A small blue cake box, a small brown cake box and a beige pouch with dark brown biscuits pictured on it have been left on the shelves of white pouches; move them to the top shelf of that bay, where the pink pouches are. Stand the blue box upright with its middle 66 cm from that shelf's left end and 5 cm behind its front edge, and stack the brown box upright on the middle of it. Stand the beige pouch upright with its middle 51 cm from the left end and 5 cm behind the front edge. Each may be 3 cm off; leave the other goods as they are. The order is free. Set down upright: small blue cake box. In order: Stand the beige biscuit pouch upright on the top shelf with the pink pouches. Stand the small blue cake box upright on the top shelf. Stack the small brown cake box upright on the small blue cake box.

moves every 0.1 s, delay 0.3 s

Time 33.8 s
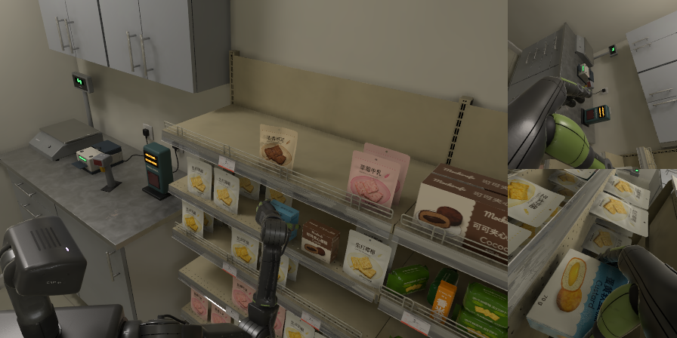C528 R522687518559541570423500564096t516479619i521608623m504600625r487599621l472597606e502730439 L316635453563488576572472436096t515512623i521394624m504394625r487393622l472396602e263697405

R475485464t499520504i500488504m500492500r500494500l501497501e512492493
R483477468t499519504m500491500e527478486
R498465476i499487503r500494501l500497501e539460480
R511455484500501501500i499488503r500495501e539449481
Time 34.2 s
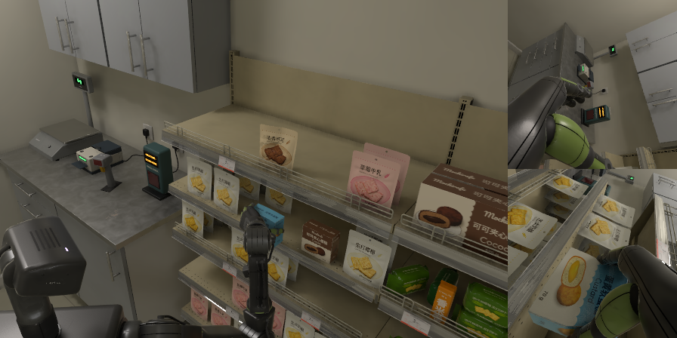C528 R508681502558540570423500564096t516492624i521606624m504601625r487602621l472599605e504730436 L316635453563488576572472436096t515512623i521394624m504394625r487393622l472396602e263697405

R517450488t499520504m500494500
R517449489t499521504i500490503r500497501
R516450489500500500500i500489503l501500500e517452489
R515452489e513453487
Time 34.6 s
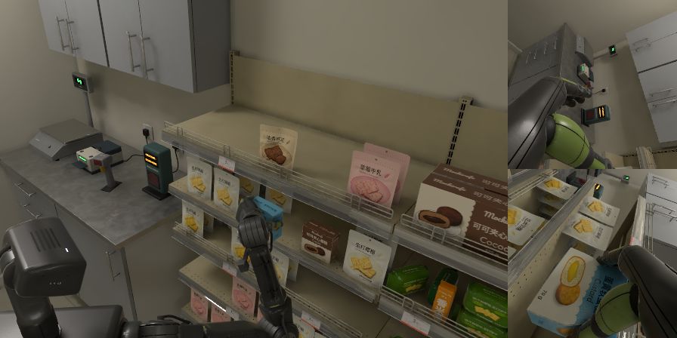C528 R511664494559541570424500565095t517490624i521603625m504598625r487599621l472595607e519710429 L316635453563488576572472436096t515512623i521394624m504394625r487393622l472396602e263697405

R513458490r501498500e510461486
R512465491l501499500e507468489
R511469492501501500500e498476504
R512466492e492476519
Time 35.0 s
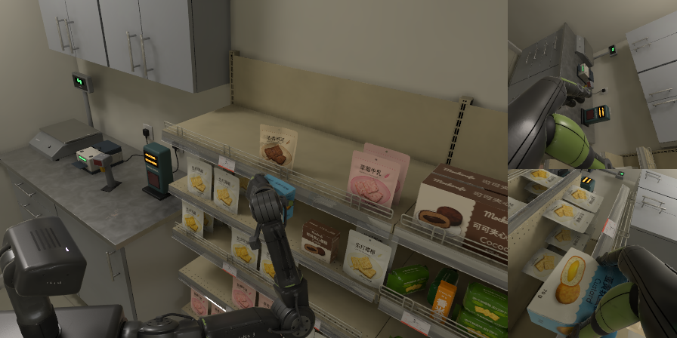C528 R517644490559541569424501565094t517491624i521604625m503598625r487599622l471596607e525690423 L316635453563488576572472436096t515512623i521394624m504394625r487393622l472396602e263697405

R512461492r500498500l501501500
R513457493
R518457496r500498500e488463511
R524462502t499519503e492465499
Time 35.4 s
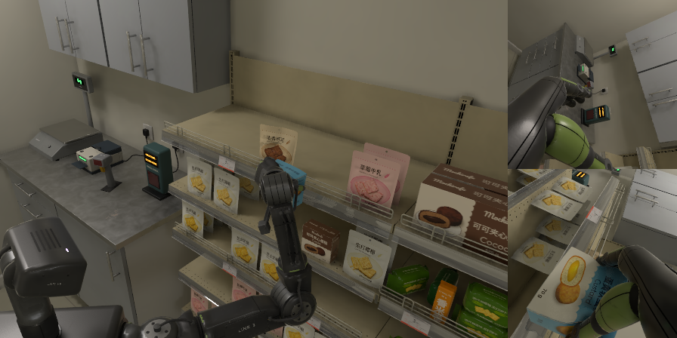C528 R522632487559541569424500565093t517492624i521603625m504598625r488599622l472594607e524682426 L316635453563488576572473436096t515512623i521394624m504394625r487393622l472396602e263697405

R531474509501501500500l501500500e493474500
R532486517l501501500e494483502
R531495521r500497501e495491503
R528500520l501499500
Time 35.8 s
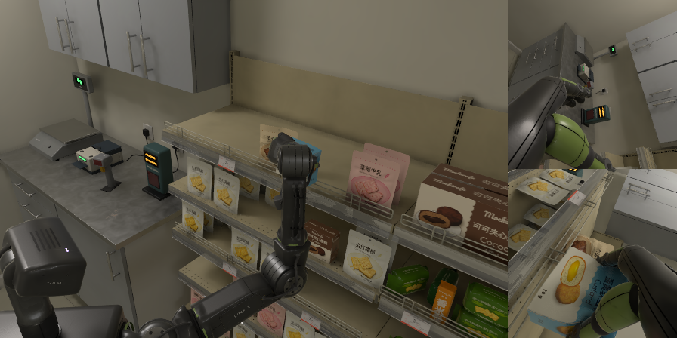C528 R531615487559542569424500565093t516493625i521603625m504598625r488599621l471596607e519666432 L316635453563488576572472436096t515512623i521394624m504394625r487393622l472396602e263697405

R524502518l501499501
R520501514m500494500r500498500
R514500509
R507499505l501501499
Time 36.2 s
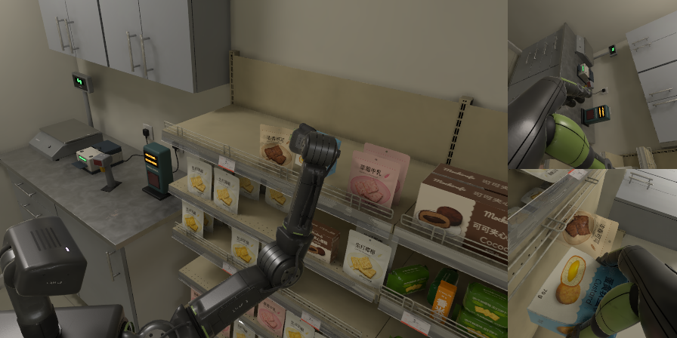C528 R546614496559542569424500565092t516493625i521603625m504597625r488599622l472595607e516659434 L316635453563488576572472436096t515512623i521394624m504394625r487393622l472396602e264697406

Rl501500500
R500498499
hold
Rl501502499
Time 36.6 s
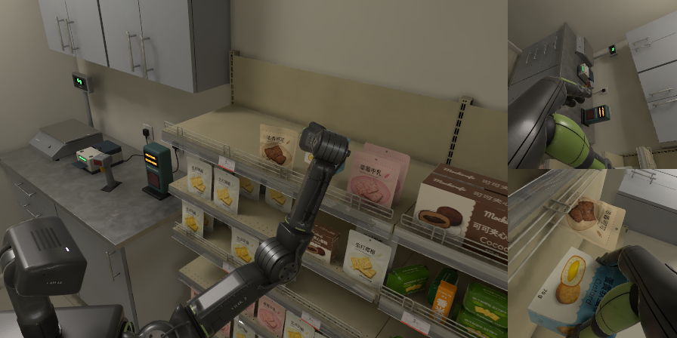C528 R550615500559541569424500565091t516494625i521603625m504597625r488599622l472596606e515658434 L316635453563488576572472436096t515512623i521394624m504394625r487393622l472396602e264697406

Rl501501500
hold
hold
Rl500498501
hold
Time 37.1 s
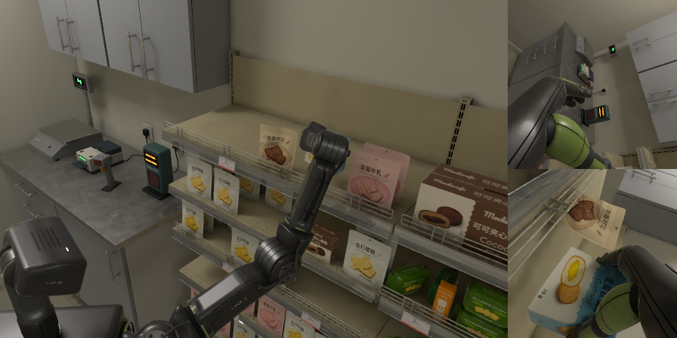C528 R550615500560541569424500565091t516494625i521603625m504598625r488599622l472597606e515658434 L316635453563488576572472436096t515512623i521394624m504394625r487393622l472396602e264697406

hold
hold
hold
hold
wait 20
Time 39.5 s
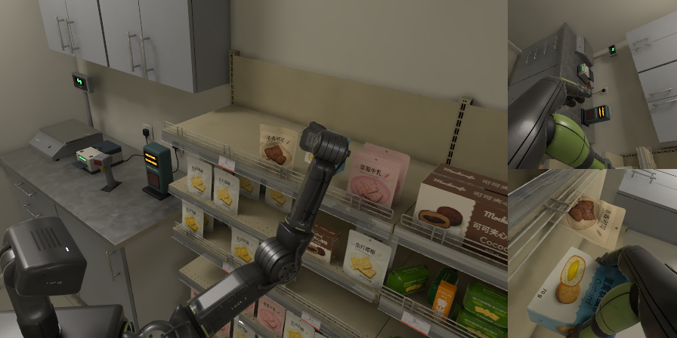C528 R550615500560541569424500565091t516494625i521602625m504597625r488599622l472596607e515658434 L316635453563488576572472436096t515512623i521394624m504394625r487393622l472396602e264697406

hold
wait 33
R498507498499499499500
R498517497499498498500l501499500
R499524497498498497500
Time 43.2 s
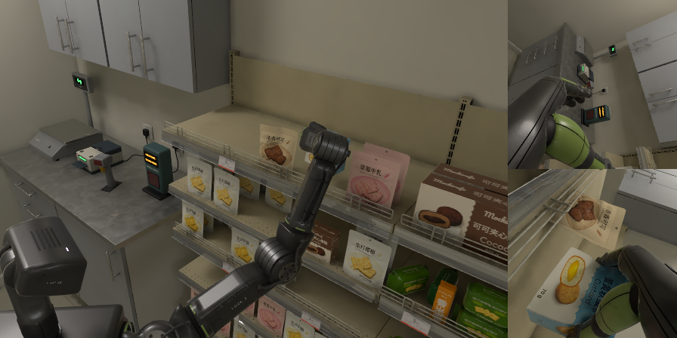C528 R550615500560541569424500565091t516494625i521602625m504597625r488599622l471595607e515658434 L316635453563488576572472436096t515512623i521394624m504394625r487393622l472396602e264697406

R499526496498498497500l501501500
R498523497498498498500l501500500
R498517497
R498510498
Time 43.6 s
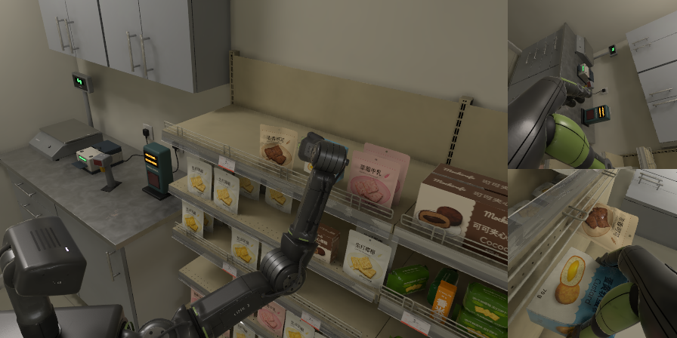C528 R550623499559541569423504564091t516494625i521602625m504597625r488599622l471595607e518665433 L316635453564488576572472436096t515512623i521394624m504394625r487393622l472396602e264697406

R499506499500499500500
hold
R500501499
hold
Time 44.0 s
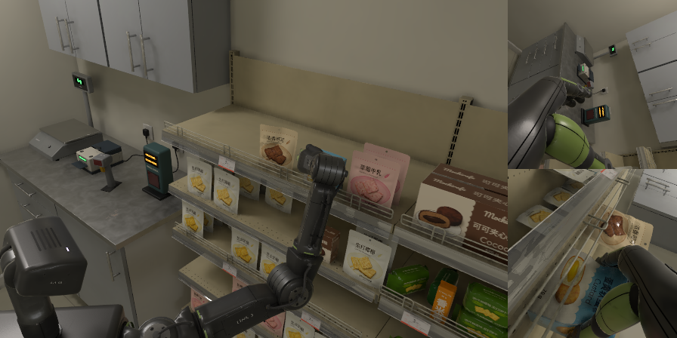C528 R550630498559540570422506563091t515494625i521602625m504597625r488599622l471595607e522673429 L316635453564488576572472436096t515512623i521394624m504394625r487393622l472396602e264697406

R500501500
hold
hold
hold
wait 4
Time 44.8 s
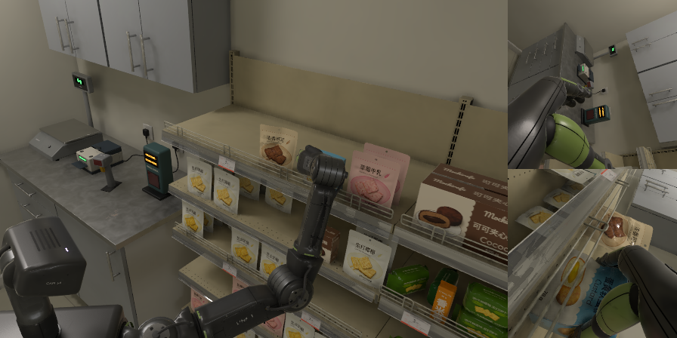C528 R549630498559540570422506562091t514494625i521602625m503597625r488599621l471596607e523673428 L316635453563488576572472436096t515512623i521394624m504394625r487393622l472396602e264697406

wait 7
Rt501516503i500491502m501495500l501500500
Rt501506501i500499500m501503499r500505499l501507497
Rt500492497i500510495m500514496r500514496l501515491
Rt500484493i500515492m500518494r500515495l501517489
Rt500483491i500513492m500517493r500513494
Rt499488493m500509497l500506495
Rt501496497i500503499m500503499
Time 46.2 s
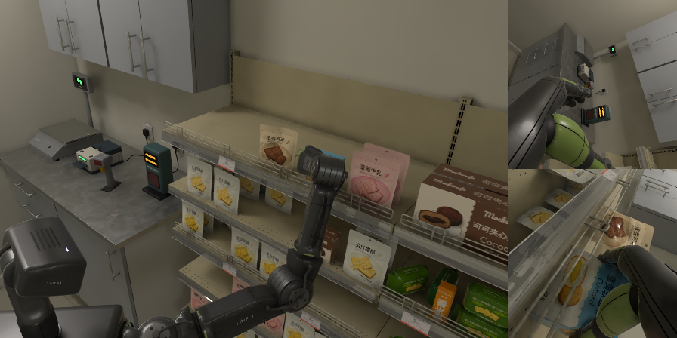C528 R550631498559541570422506562096t514489623i521609622m504606623r487609619l472606601e523673428 L316635453563488576572472436096t515512623i521394624m504394625r487393622l472396602e264697406

Rt502500500i500500501
Rm500499500
hold
R498498497
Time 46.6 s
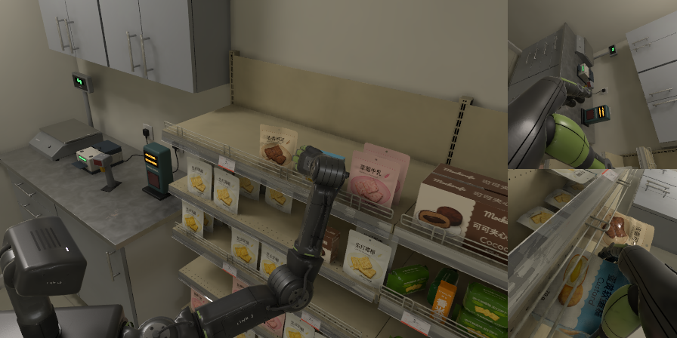C528 R550631499559541570422506562096t514475615i521619616m504619618r487618614l472614595e523674428 L316635453563488576572472436096t515512623i521394624m504394625r487393622l472396602e264697406

R493494492
R487489485
R480484476
R474483469
R469489464
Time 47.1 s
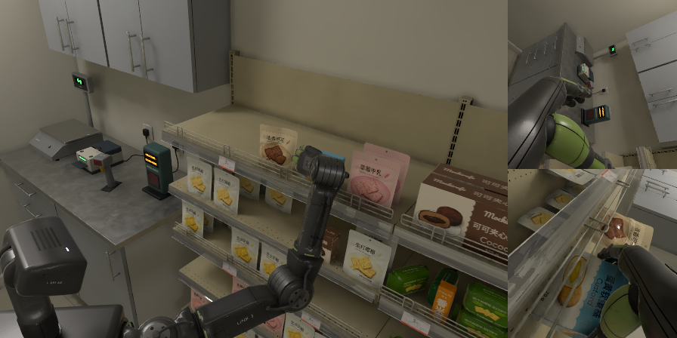C528 R548630497559541570422506562096t515476616i521618617m504618618r487618614l473614595e523673428 L316635453563488576572472436096t515512623i521394624m504394625r487393622l472396602e264697406

R470501464500500501500
R480521473501500501500
R491537483
R496543490501501500500e516520411
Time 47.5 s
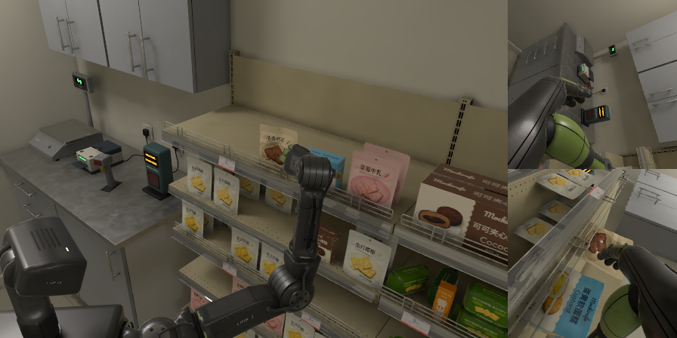C528 R538624485559540570422506562096t515476616i521618617m504618618r487618614l473614595e523672426 L316635453563488576572472436096t515512623i521394624m504394625r487393622l472396602e264697406

R498543493e505512411
R500546495502500501500
R501550497502500502500
R502553499502500502500
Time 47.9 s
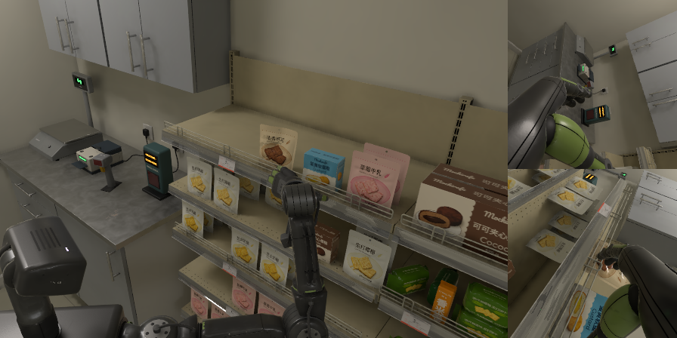C528 R532638477560539570423505564096t515476616i521618617m504618618r487618614l473614595e529682401 L316635453564488576572472436096t515512623i521394624m504394625r487393622l472396602e263697406

R504553501502500501500
R505549502
R505544502501500501500
R504535502502500501500
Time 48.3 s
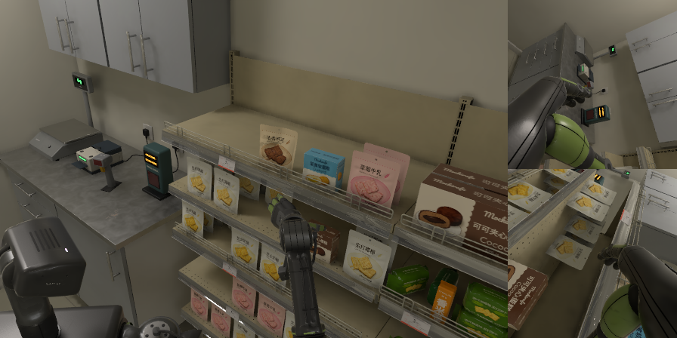C528 R532659475561538570424502565096t515476616i521618617m504618618r487618614l473614595e525687372 L316635452563488576572473436096t515512623i521394624m504394625r487393622l472396602e264697406

R503526502
R502517502e497507494
R501510501500500500500e498505497
R500504501e499503499 Le499500497
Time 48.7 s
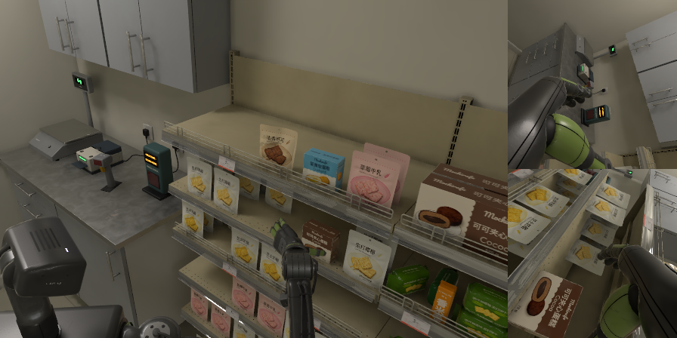C528 R535679476561536571424500565096t515476616i521618617m504618618r487618614l473614595e520693361 L316635452564488576572473436096t515512623i521394624m504394625r487393622l472396602e264697406

hold
hold
hold
hold
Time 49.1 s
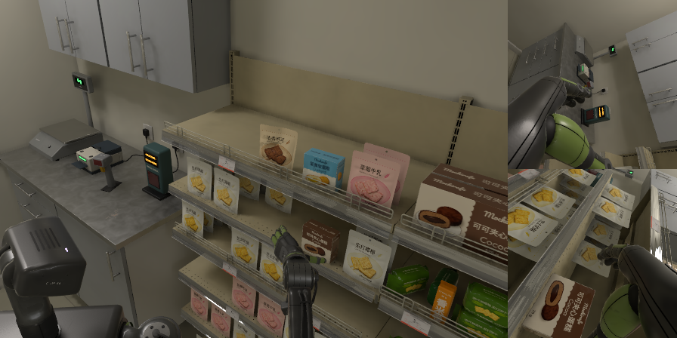C528 R535683476561536571424500565096t515476616i521618617m504618618r487618614l473614595e519694360 L316635452563488576572473436096t515512623i521394624m504394625r487393622l472396602e263697405

hold
hold
R500500502
hold
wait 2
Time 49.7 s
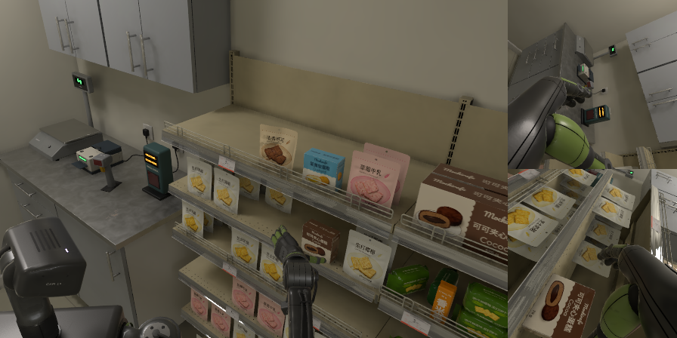C528 R535683477561536571424500565096t515476616i521618617m504618618r487618614l473614595e519694360 L316635452563488576572473436096t515512623i521394624m504394625r487393622l472396602e263697405

R504502507
R510505515
R517508523
R521509528
R521509527
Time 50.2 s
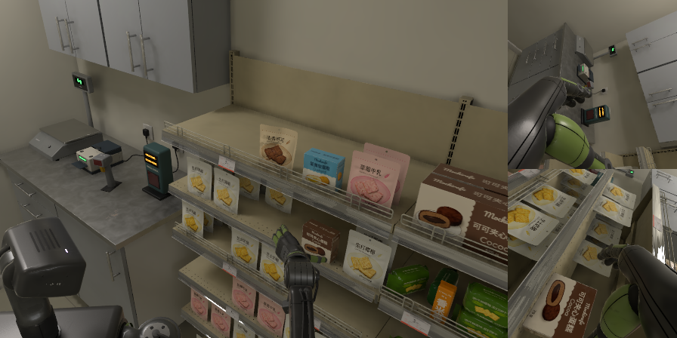C528 R537684479561536571424500565096t515476616i521618617m504618618r487618614l473614595e520694361 L316635452563488576572473436096t515512623i521394624m504394625r487393622l472396602e263697405

R519507523
R516505520
R513504517
R509502512
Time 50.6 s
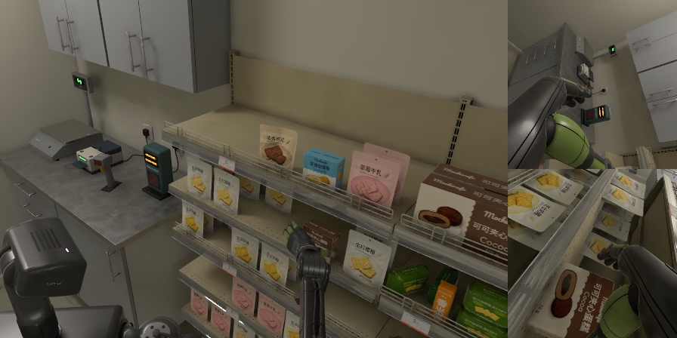C528 R546688490560536571424500565096t515476616i521618617m504618618r487618614l473614595e524692370 L316635453564488576572472436096t515512623i521394624m504394625r487393622l472396602e263697405

R506501507
R502500503
hold
hold
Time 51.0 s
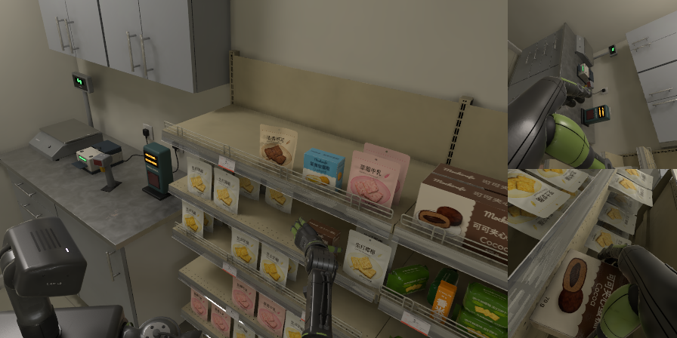C528 R552690496560536571424500565096t515476616i521618617m504618618r487618614l473614595e526691377 L316635452564488576572472436096t515512623i521394624m504394625r487393622l472396602e263697405

hold
Rt500501501
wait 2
Rt500509505i500486508m500488507r500489507l499489508
Rt500512507
Ri500483506m500488505r500489506l500487508
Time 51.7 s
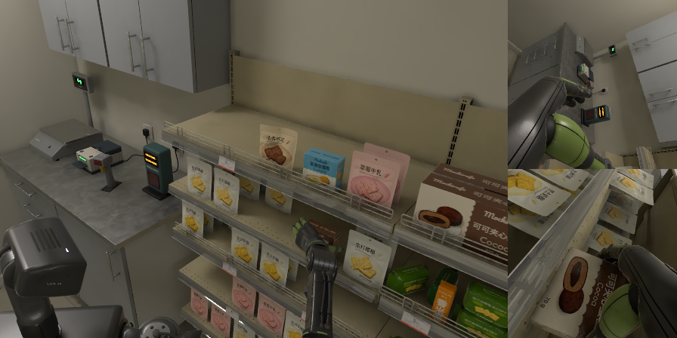C528 R552690497561536571424500565096t515476617i521618617m504618618r487618614l473614595e527691378 L316635452563488576572472436096t515512623i521394624m504394625r487393622l472396602e263697405

Rt501505502i500493502m500488501r500488502l501491505
R499496499t501503500i500499500m500488500r500489501l501492504
R497489496t501506502i500499500m500500501r500494500l500499500
R490485488t501515506i500495502m500502501
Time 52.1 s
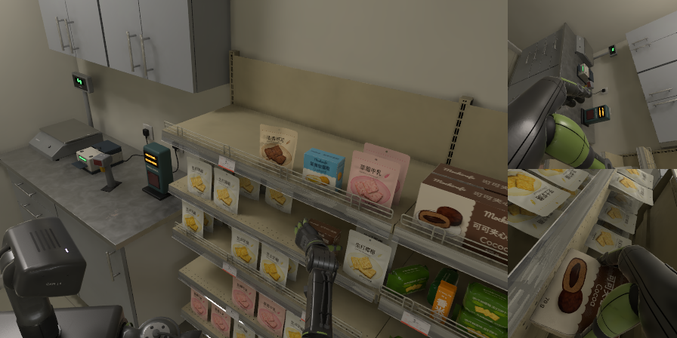C528 R552690496560536571424500565096t514481620i521605624m504605625r487606621l472600604e527691378 L316635452563488576572472436096t515512623i521394624m504394625r487393622l472396602e263697405

R480486477t500521507i500492503m500501501
R472488468t500524507i500490503m500497500e491507474
R469489465t499522505
R469487466m500497500
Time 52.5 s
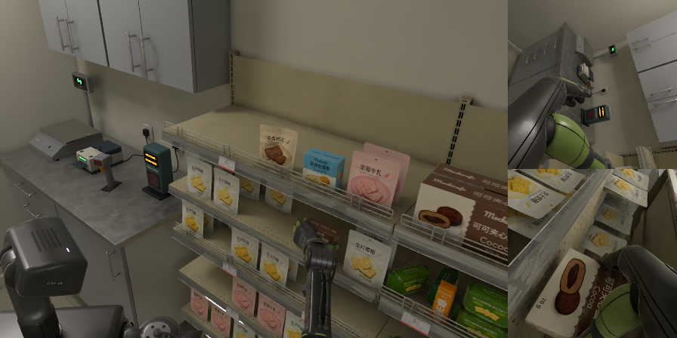C528 R549686493561536571424500565096t516483621i521603625m504601626r487599622l472596607e526691376 L316635453564488576572472436096t515512623i521394624m504394625r487393622l472396602e263697405

R472483469t499520504i500490502m500496500r500497500l500501500
R479472479500501500500
R490458493t499520504i500488502m500494500r500494500l500499500
R497450502500501500500l500498501
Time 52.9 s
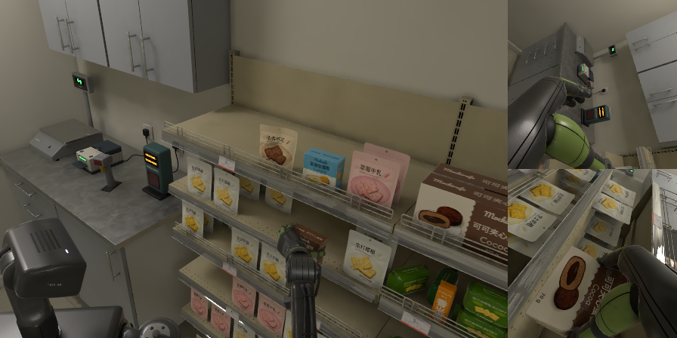C528 R536681478561536571424500565096t517490624i521602625m504600626r488600621l473596607e521694364 L316635452563488576572472436096t515512623i521394624m504394625r487393622l472396602e263697404

R499448505e514485532
R499447505500501500500r500496501e515487539
R499446504501501499500e512486545
R499449503501502499500
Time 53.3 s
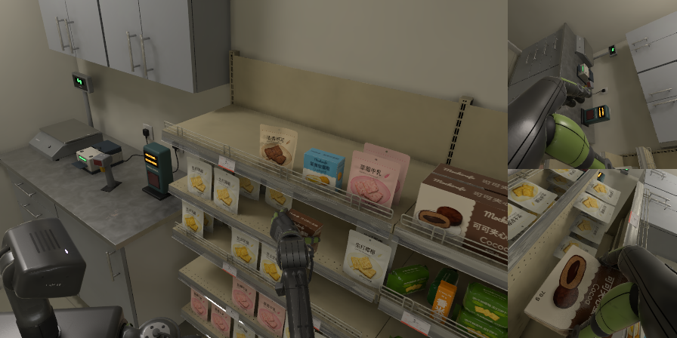C528 R532660475562536570425500566093t517491624i521599626m504599626r488599621l472596607e524688370 L316635452564488576572473436096t515512623i521394624m504394625r487393622l472396602e263697405

R498450502t499519503
R498453503501501499500r500497501
R499456504501501499500e491487589
R500456504501502500500e483475577
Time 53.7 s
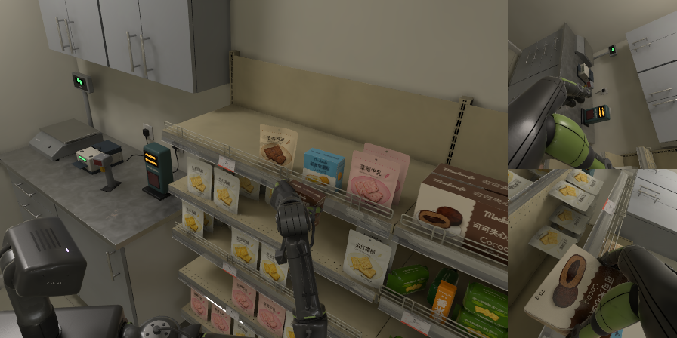C528 R532640476563535569426500568092t517492624i521599626m504598626r488598621l472595607e528684385 L316635452564488576572473436096t515512623i521394624m504394625r487393622l472396602e263697405

R498450502r500498500
R497447501m500494500
R502450506501502498500e478453520
R510456514e481459508
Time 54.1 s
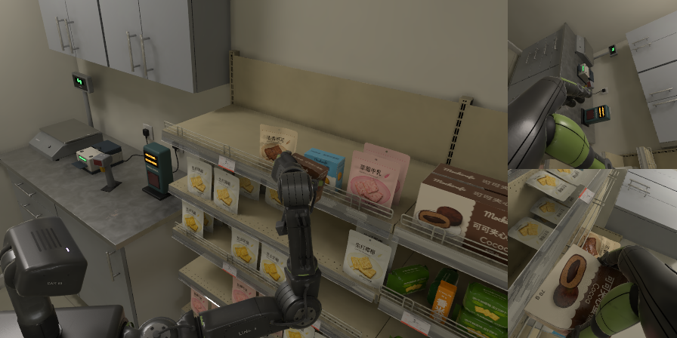C528 R532619478563535569427499568091t516493625i521599626m504598626r488599622l472595607e523672425 L316635453563488576572472436096t515512623i521394624m504394625r487393622l472396602e263697405

R518470521i500490501e485471505
R522484527
R524495529
R523500527501501499500t499519503l500499501
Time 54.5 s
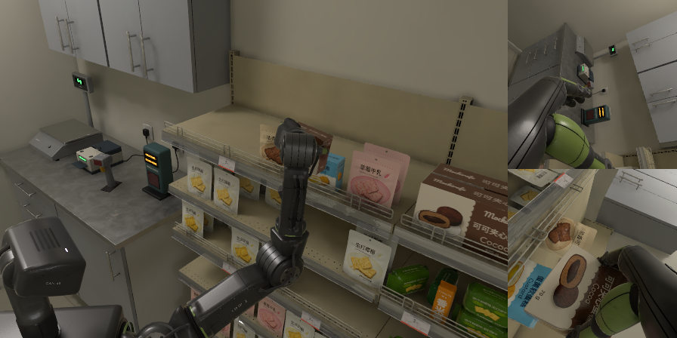C528 R534602482564534569427499568091t516493625i521599626m504598626r488599622l472595607e516657431 L316635452563488576572472436096t515512623i521394624m504394625r487393622l472396602e263697405

R521501524i500490502
R518501520501501499500
R513500514
R508499508
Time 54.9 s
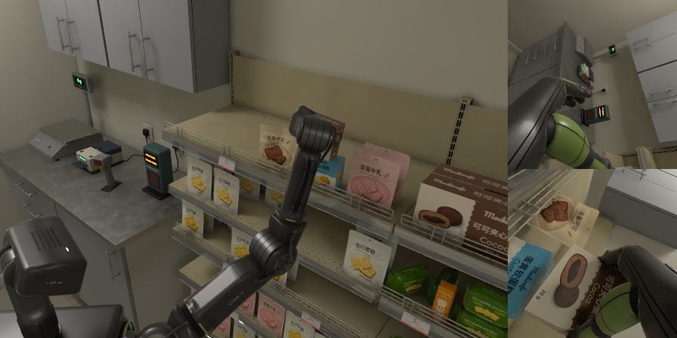C528 R544601495565534568428499569090t516493625i521598625m504598626r488599621l472595607e512651433 L316635453564488576572472436096t515512623i521394624m504394625r487393622l472396602e263697405

R503498503
R501498500
hold
hold
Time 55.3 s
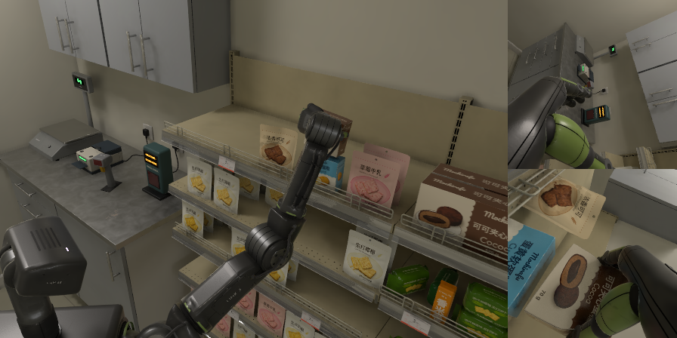C528 R550602501565534568428500569090t516493625i521598626m504598626r488599621l472595607e510648434 L316635453563488576572472436096t515512623i521394624m504394625r487393622l472396602e263697405

hold
hold
hold
R499498497
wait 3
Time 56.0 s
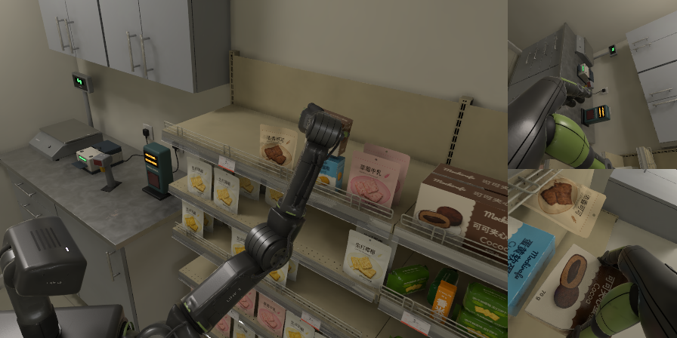C528 R550601501565533568428499569090t516493625i521598626m504598626r488599621l472595607e510647434 L316635453563488576572472436096t515512623i521394624m504394625r487393622l472396602e263697405

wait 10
R498500498500500498500
R497502496499499496500
R496504496498499494500
R495505496498499493500
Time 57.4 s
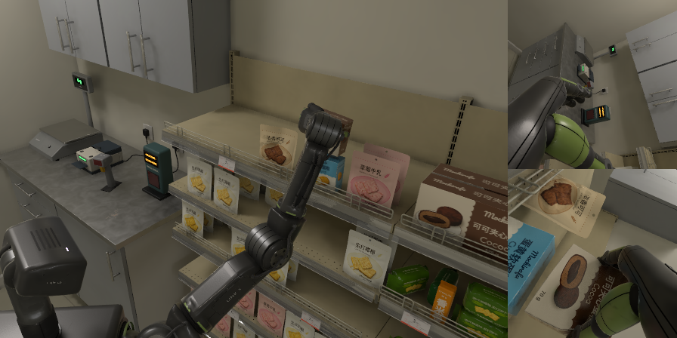C528 R550601501565533568428499569090t516493625i521598626m504598626r488599621l472595607e510647434 L316635453563488576572472436096t515512623i521394624m504394625r487393622l472396602e263697405

R497507496498499495500
R498508497
R499507498
R499504499
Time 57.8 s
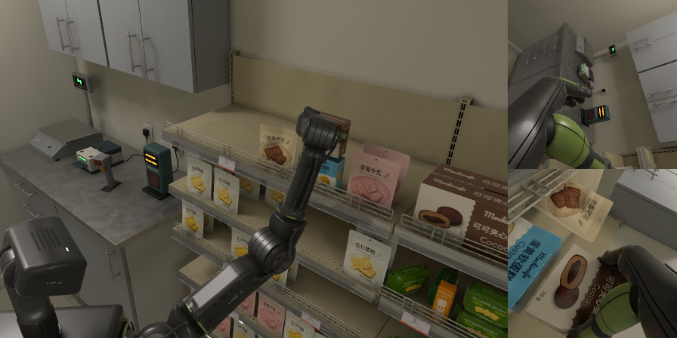C528 R548603500567530568428507569090t516493625i521598626m504598626r488599621l472595607e512651435 L316635453563488576572472436096t515512623i521394624m504394625r487393622l472396602e263697405

R499502499
hold
hold
hold
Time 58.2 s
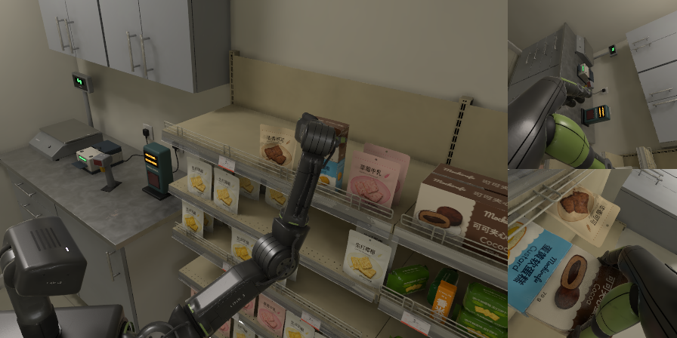C528 R548606499567529568427509568090t515493624i521598626m504598626r488599621l472595607e514655434 L316635453564488576572472436096t515512623i521394624m504394625r487393622l472396602e263697405

hold
hold
hold
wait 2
Rt500516503i500493501m500496500r500499500l501501500
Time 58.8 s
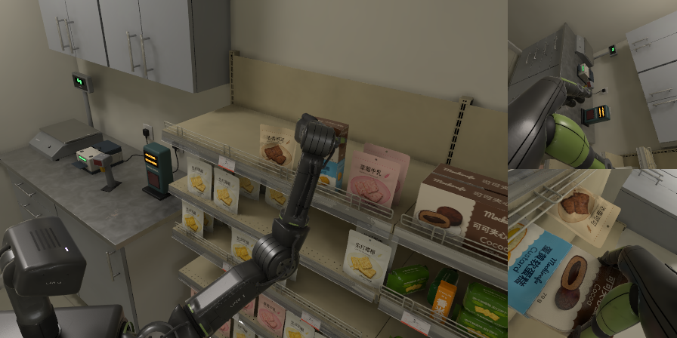C528 R548607499567529568427509568090t515493624i520598626m504598626r488599621l472595607e514655434 L316635453563488576572472436096t515512623i521394624m504394625r487393622l472396602e263697405

Rt500502500i500504498m500506498r500508498l500509495
Rt500489495i501516493m500516494r500515495l501513492
Rt500484492i501518492m500517493r500515495l501515490
Rt500484491i501516492m500513494r500512495l501513491
Rt500492495i500507497m500506498r500506497l500508494
Ri500501499l499504497
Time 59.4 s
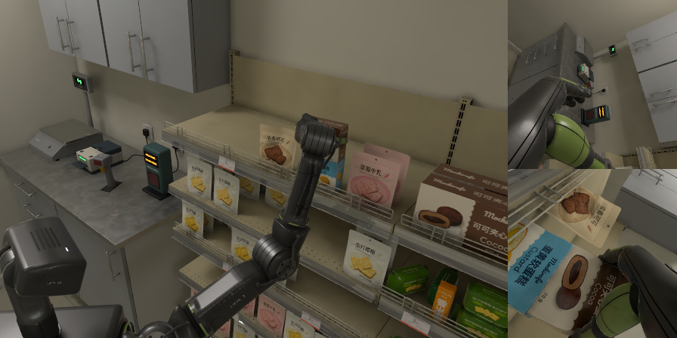C528 R548607499567529568427509568096t515489623i521605623m504606623r488607619l472602604e514655434 L316635453564488576572472436096t515512623i521394624m504394625r487393622l472396602e263697405

Rt500501501i500498501l499503498
hold
hold
R497498495
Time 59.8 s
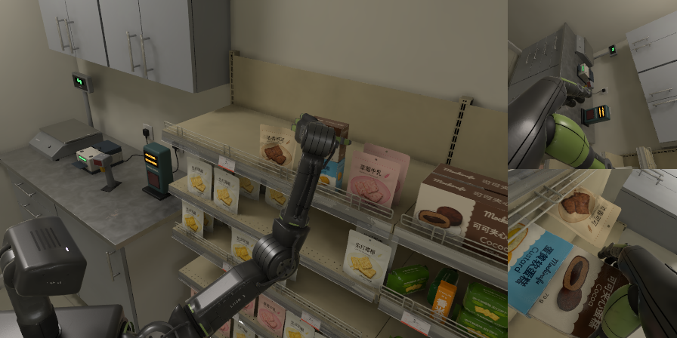C528 R548607499567529568427509568096t515475615i521619616m504619618r487619614l473613596e514655434 L316635453563488576572472436096t515512623i521394624m504394625r487393622l472396602e263697405

R492496489
R486494480
R479492471
R473493465
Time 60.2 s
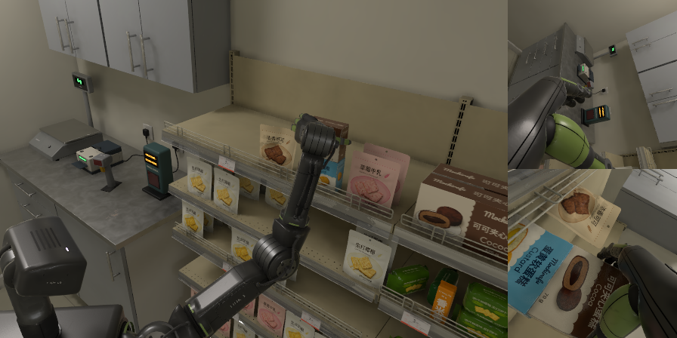C528 R548607499567529568427509568096t515476616i521618617m504619618r487619614l472614595e514655434 L316635453563488576572472436096t515512623i521394624m504394625r487393622l472396602e263697405

R468496463
R468500465501500499500
R469504468502499498500e511510485
R475506472503499498500e513511481
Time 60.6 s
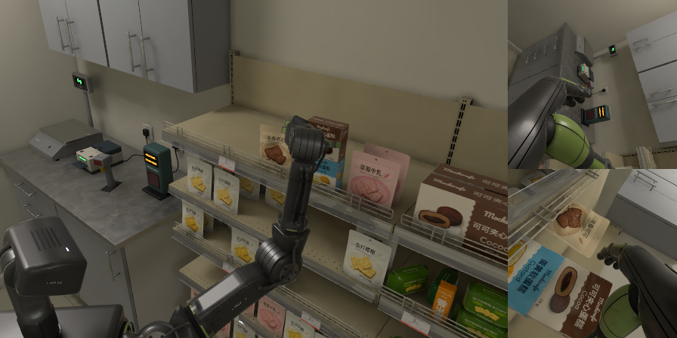C528 R539604488567529568427509568096t515476616i521618617m504619618r487619614l472614595e516657432 L316635453563488576572472436096t515512623i521394624m504394625r487393622l472396602e263697405

R481506477503500498500e511510483
R486505484502500498500e507507488
R491503490502500499500
R495501495
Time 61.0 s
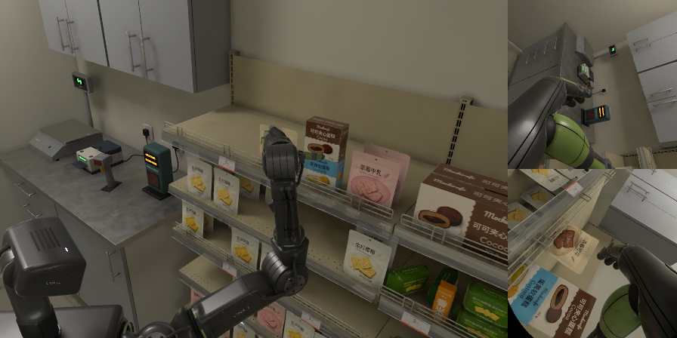C528 R525606473568523569428509568096t515476616i521617617m504619618r487619614l472614595e521662425 L316635453564488576572472436096t515512623i521394624m504394625r487393622l472396602e263697405

R498500498500499500500
hold
hold
hold
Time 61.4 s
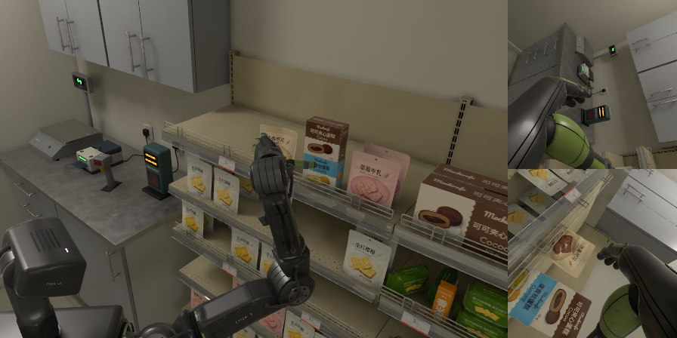C528 R522607469569521570428508569096t515476616i521617617m504619618r487619614l472614595e522663423 L316635452563488576572472436096t515512623i521394624m504394625r487393622l472396602e263697405

hold
R499499500
hold
hold
